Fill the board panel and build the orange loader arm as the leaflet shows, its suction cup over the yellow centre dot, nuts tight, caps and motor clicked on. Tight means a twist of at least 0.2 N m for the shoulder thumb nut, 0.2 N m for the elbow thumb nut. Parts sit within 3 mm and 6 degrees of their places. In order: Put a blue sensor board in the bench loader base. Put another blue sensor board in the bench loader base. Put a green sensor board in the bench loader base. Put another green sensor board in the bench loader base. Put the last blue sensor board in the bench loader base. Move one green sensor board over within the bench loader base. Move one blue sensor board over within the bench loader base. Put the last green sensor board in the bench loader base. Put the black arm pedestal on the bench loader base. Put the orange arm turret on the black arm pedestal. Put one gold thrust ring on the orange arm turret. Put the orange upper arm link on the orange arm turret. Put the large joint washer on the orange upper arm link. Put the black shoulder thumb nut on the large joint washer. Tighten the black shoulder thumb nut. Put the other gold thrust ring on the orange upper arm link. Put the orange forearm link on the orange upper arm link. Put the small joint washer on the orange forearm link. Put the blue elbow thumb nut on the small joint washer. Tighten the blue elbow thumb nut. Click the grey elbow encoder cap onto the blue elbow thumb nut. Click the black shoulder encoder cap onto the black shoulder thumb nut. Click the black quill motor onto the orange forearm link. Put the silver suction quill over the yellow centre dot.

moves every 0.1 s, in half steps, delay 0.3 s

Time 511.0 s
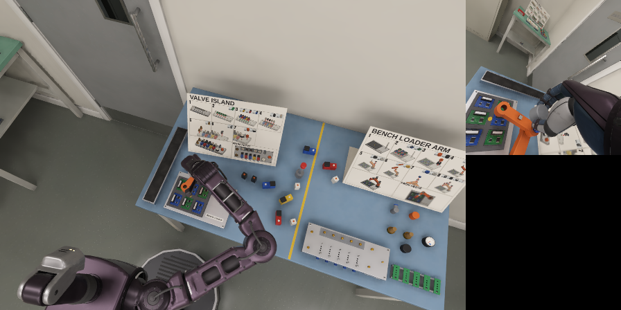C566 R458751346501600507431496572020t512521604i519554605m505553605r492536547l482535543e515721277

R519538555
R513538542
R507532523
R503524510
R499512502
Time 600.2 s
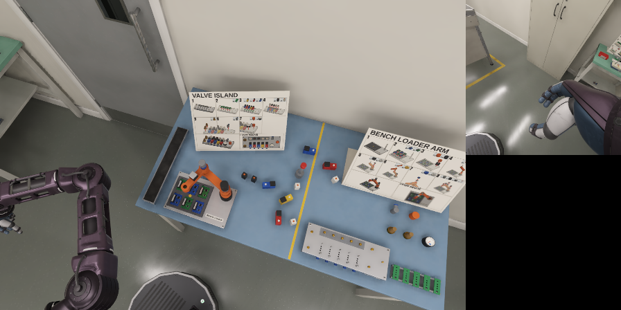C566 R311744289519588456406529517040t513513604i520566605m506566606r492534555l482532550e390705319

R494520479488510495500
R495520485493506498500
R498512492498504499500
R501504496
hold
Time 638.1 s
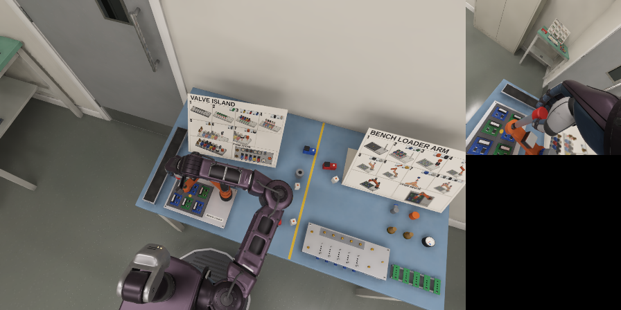C566 R446747341501600498415502552017t512522604i520551605m505552605r492536547l482535543e529715311

R498510494t502515496
R499512496
R499512498
R498512499
R498512499t501512497i499495499
R498510499t501511497i499496499m500493497
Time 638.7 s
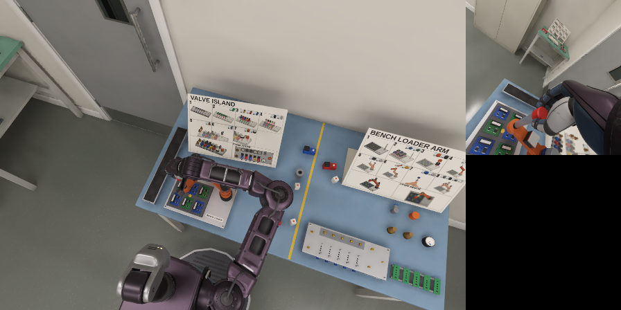C566 R446749340501600498415502552017t513522604i520551605m505552605r492536547l482535543e529716311

R498498499t501512496i499495498
hold
hold
Rt500513497i499495499
hold
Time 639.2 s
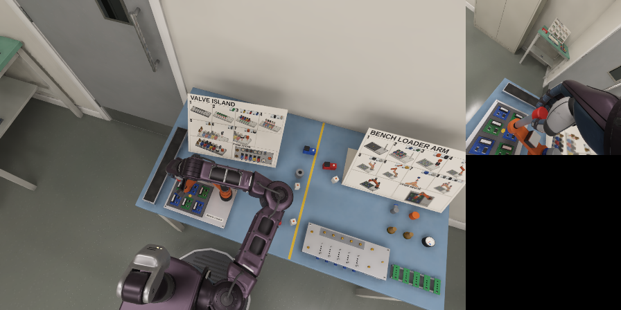C566 R446750340501600498415502552017t513522604i520551605m505552604r492536547l482535543e529717311

hold
R498488499
R499480496
R499482496502498499500
hold
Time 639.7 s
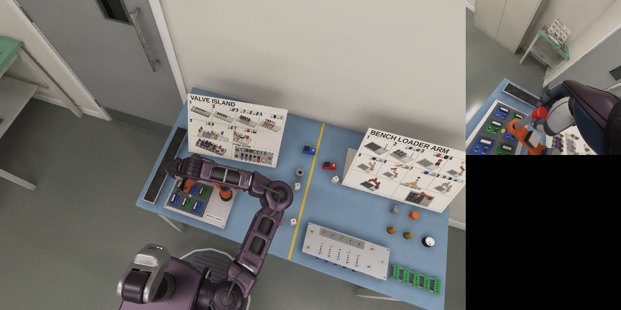C566 R446749340501600498415502552017t513522604i520551606m505552605r492536547l482535543e529716311

hold
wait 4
R496502499
R495506504
R495508504
R496510501
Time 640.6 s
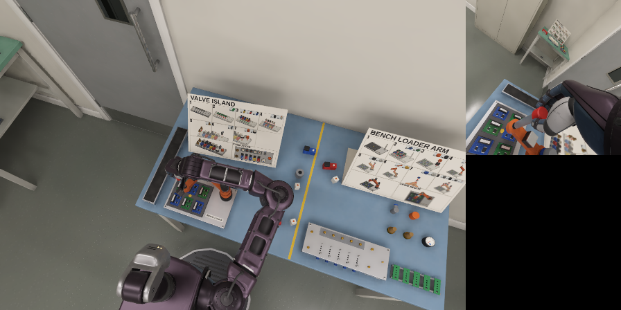C566 R446747340501600499414501552017t513522604i520551606m505552605r492536547l482535543e529715311

R496510499
R498512499
R498512499
R498510499
hold
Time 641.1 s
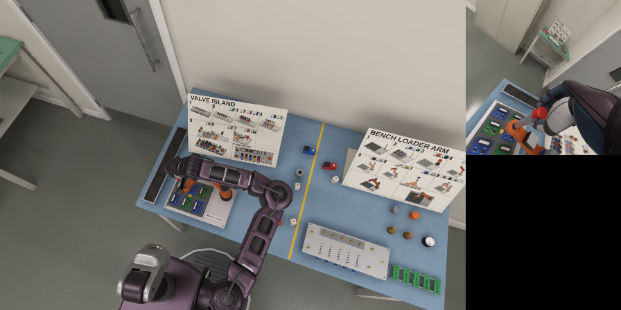C566 R445749340501600499414501552017t513522604i520551606m505552605r492536547l482535543e529717311

hold
R498500499
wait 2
R499512498t499513497
R499530498
R499546498501502502500
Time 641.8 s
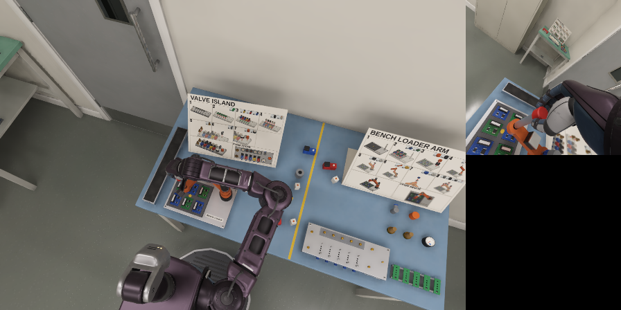C566 R445751340501600499414501552017t513522604i520551606m505552605r492536547l482535543e529718311

R497554497
R497558497
R497558497
R499556498502500501500
R499554496
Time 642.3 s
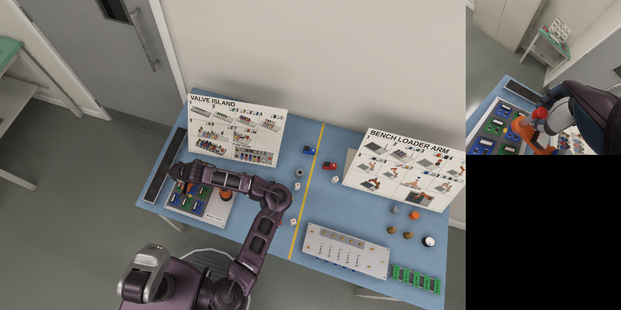C566 R445763340500600499415501552017t512522604i520551606m505552605r492536547l482535543e529726310

R499544496
R498532499
R498518499
Ri499495498
Rt501514496
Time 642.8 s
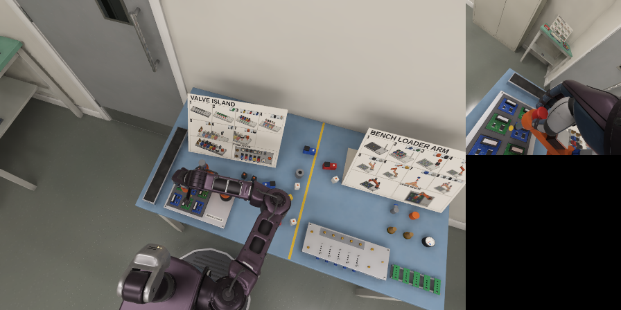C566 R446775340499600500415500552017t512522604i520551606m505552605r492536547l482535543e530734309

hold
hold
Rt501509498i499497499m500495499
Rt500502500i500499500m500499500
Rt500498500i500501500m500501500
Rt500496500i500503500m500503500
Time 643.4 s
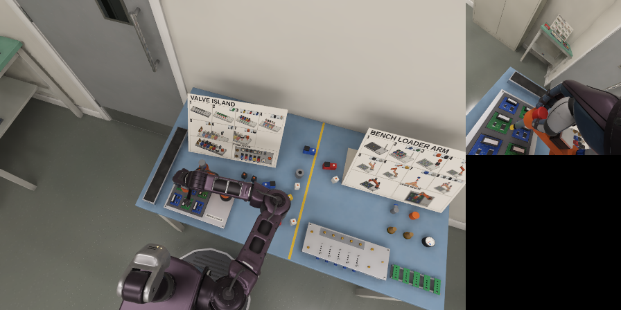C566 R446776340499600500415500552017t512522604i520551605m505552605r492536547l482535543e530734309

Rt500494500i500509500m500507500r500500501l500500501
Rt501490500i500514500m500513500r500500503l500500502
Rt501494500m500510500r500499503l500499503
Rt501498500r500498505l501498505
Rt500501500i500502500r500499503l500499503
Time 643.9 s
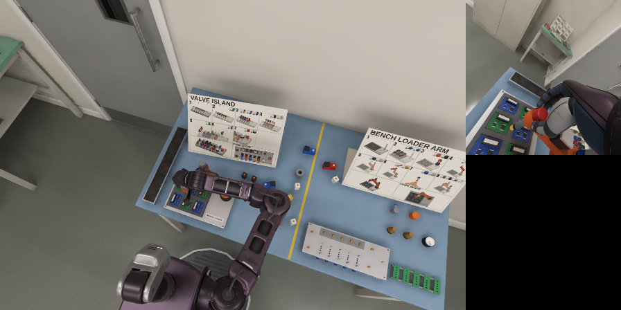C566 R446776340499600500415499552032t512515605i520559606m505560605r492536548l482535544e530734309

Rr499500503l500500502
R498494499r500500502l500500501
R498474499r500500502l500500501
R499448498l500500501e506464505
R501422496r500500501l500500501e506444506
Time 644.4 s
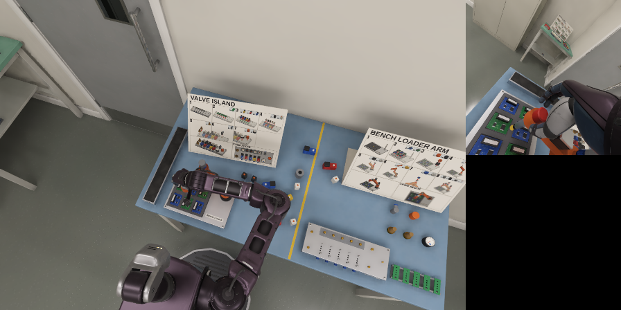C566 R446776340499600500415499552040t513513605i520566605m505566605r492534553l482533548e530734309

R507408489
R523410474r500499501l501500501
R536422460
R542448454
R541468456
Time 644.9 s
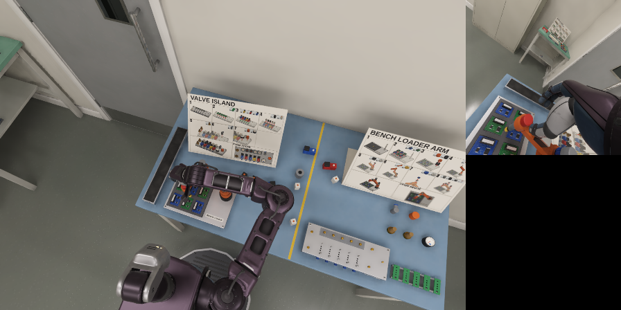C566 R447759339499600500415499552040t513513605i520566605m505566605r492534555l482533549e531725310

R529484466
R518492478
R507498489
hold
hold
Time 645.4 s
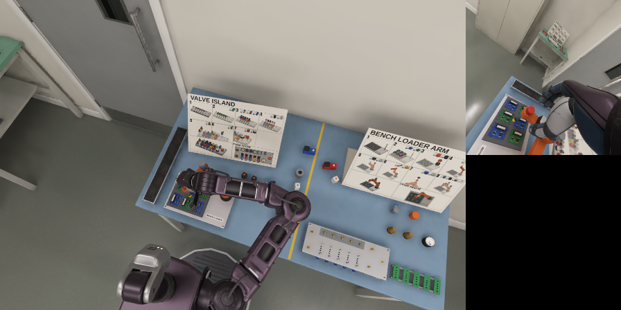C566 R457749328499600500415499552040t513513605i520566605m505566605r492533556l482533550e542717303

hold
hold
hold
hold
hold
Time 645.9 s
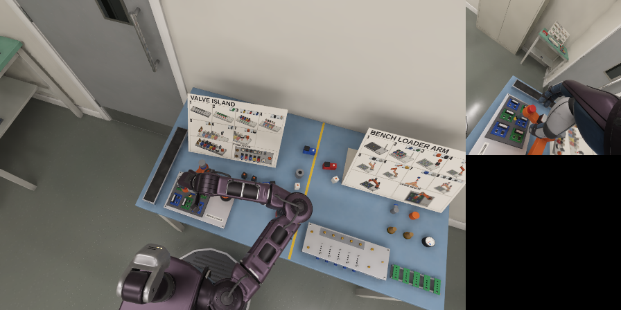C566 R458749328499600500415499552040t513513605i520566605m505566605r492533556l482533550e542717302

hold
hold
hold
hold
hold
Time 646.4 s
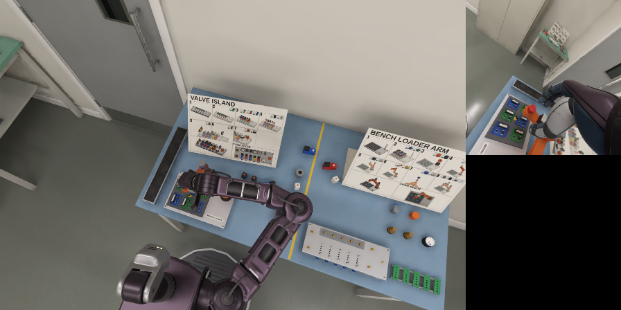C566 R458749328499600500415499552040t513513605i520566605m505566605r492533556l482533550e542717302

done
